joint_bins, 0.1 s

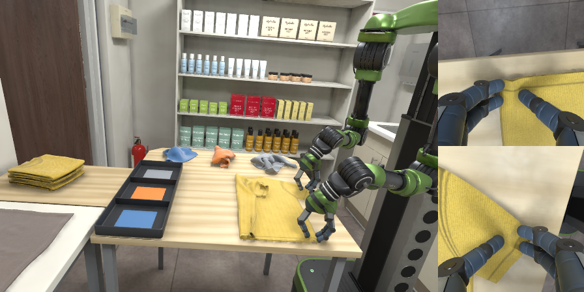R joints -45 -16 120 -23 -70 -145, 344 -12 18, 0 0 -100, -98 -19 0, 17, tips 0 -17 145, 12 16 147, -12 17 146. L joints 19 -14 118 20 -69 149, 423 301 18, 1 1 -100, 98 -19 0, 17, tips 0 18 145, 12 -16 146, -12 -17 147. Torso joints 646. Base. Camera 776 966 534, -5 -94 -34, -100 2 8

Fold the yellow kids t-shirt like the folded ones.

129 129 127 129 129 127 16 128 129 128 128 127 128 128 127 128 128 129 127 128 128 128 16 128 127 128 128 129 128 128 129 128 128 128 128 128
